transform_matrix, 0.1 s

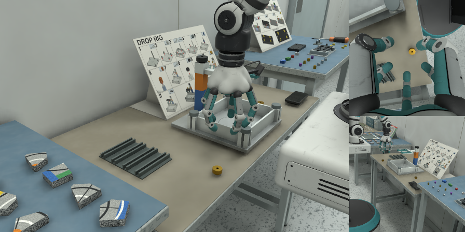R 362 13 132, 0 -1 -100, -29 96 -1, 72, tips 0 -51 147, 41 -13 147, 24 33 147, -23 32 147, -39 -13 146. Base. Camera 36 642 471, 56 -71 -42, -79 -62 0
matrix: -0.957 -0.290 0.001 0.362 -0.290 0.957 -0.013 0.013 0.003 -0.013 -1.000 0.132; gripper: 0.072; thumb: 0.000 -0.051 0.147; index: 0.041 -0.013 0.147; middle: 0.024 0.033 0.147; ring: -0.023 0.032 0.147; little: -0.039 -0.013 0.146
base: 0.000 0.000 0.000

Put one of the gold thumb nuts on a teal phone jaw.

matrix: -0.946 -0.324 0.002 0.358 -0.324 0.946 -0.002 0.041 -0.001 -0.002 -1.000 0.098; gripper: 0.054; thumb: 0.000 -0.040 0.147; index: 0.030 -0.009 0.147; middle: 0.017 0.024 0.147; ring: -0.019 0.026 0.147; little: -0.028 -0.009 0.147
